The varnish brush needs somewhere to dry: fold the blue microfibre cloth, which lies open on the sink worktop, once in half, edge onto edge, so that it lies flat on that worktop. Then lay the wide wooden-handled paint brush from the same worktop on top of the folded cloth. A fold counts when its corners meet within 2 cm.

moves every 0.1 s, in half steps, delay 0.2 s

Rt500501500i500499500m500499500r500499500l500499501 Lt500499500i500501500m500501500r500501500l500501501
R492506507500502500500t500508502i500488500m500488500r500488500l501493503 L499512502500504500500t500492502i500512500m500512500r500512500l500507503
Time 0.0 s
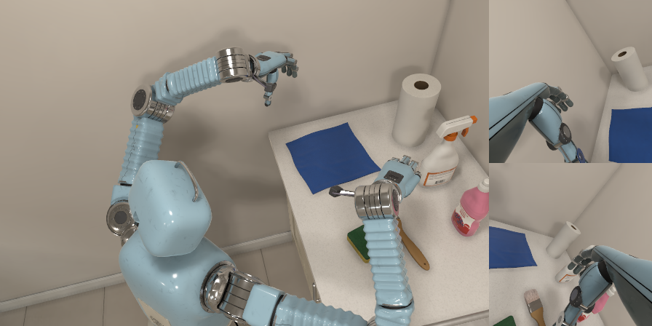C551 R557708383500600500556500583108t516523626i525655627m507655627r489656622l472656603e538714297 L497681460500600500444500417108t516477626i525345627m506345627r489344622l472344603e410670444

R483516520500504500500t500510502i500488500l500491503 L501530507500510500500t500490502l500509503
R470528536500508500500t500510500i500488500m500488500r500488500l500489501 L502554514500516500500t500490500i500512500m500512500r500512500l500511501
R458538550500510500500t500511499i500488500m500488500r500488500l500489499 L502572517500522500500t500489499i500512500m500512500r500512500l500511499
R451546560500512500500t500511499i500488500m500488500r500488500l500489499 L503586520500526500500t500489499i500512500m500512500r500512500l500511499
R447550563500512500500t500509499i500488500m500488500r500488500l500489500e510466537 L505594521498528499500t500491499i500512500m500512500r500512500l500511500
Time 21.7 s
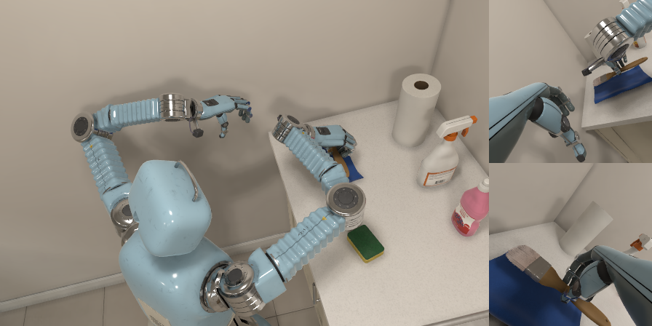C551 R535753457500600499596500528016t516573627i525606628m507604628r489605622l472600606e527710377 L457718462500600500421500438079t516458627i524362627m507363627r489362622l472359606e354692448

R497518505
R499504502
hold
hold
R501506498 L500500500
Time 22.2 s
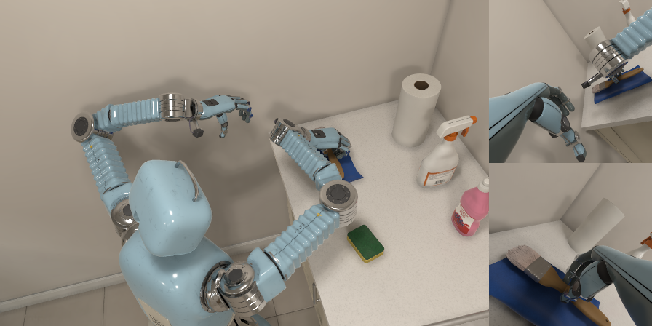C551 R533759460500600500596500528016t516573627i525606628m507604628r489605622l472600606e526712379 L457717462500600500421500438079t516458627i524362627m507363627r489362622l472359606e354692448

R501514498
R501520498
R501520498
R499516497
R498512499
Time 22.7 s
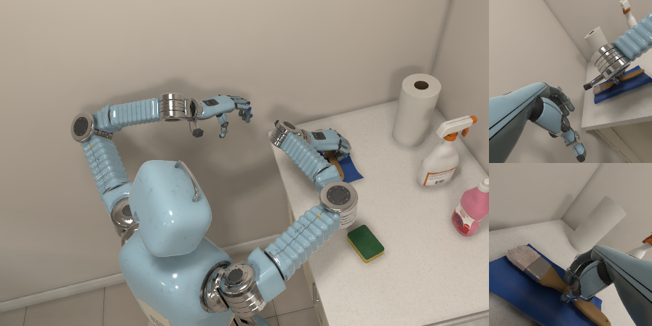C551 R534762460500600500596500528016t516573627i525606628m507604628r489605622l472600606e526714379 L457717462500600500421500438079t516458627i524362627m507363627r489362622l472359606e354692448

hold
hold
hold
Rt501510496i499493498m499495498l500502500
Rt500501500i500500499m499502499r500506500l500509501
Rt500493501i500509500m500510500r500511500l500515501
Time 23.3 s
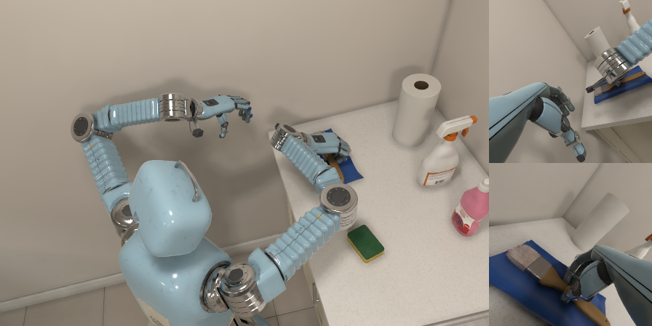C551 R533764460500600500596500528016t516573627i525606628m507604628r489605622l472600606e526715379 L457717462500600500421500438079t516458627i524362627m507363627r489362622l472359606e354692448

Rt500485501i500511500m500510500r500513500l501516501
Rt500487500i500511500m500512500r500509500l500513499
Ri500505500m500506500
Rt500497498
Rt501503496
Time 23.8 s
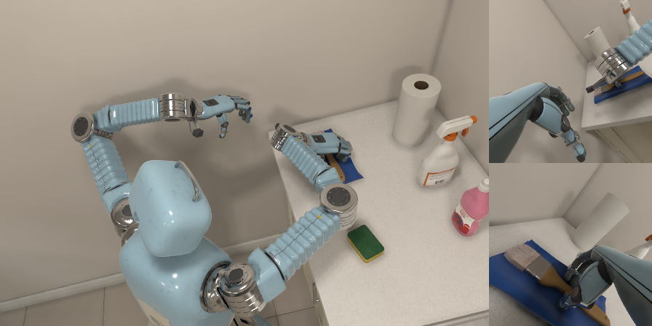C551 R533764460500600500596500529043t516559629i525619628m506618628r489618623l472621607e526715379 L457717462500600500421500438079t516458627i524362627m507363627r489362622l472359606e354692448

Rt501506495
Rt500501499i500498499m500498499r500497500l500497500
R501490498t499500500i500492499m500493499r500489500l500489500
R501474498t499499500i500491499m500493499
R498454499t499494501i500502501m500503501r500504500l501504500
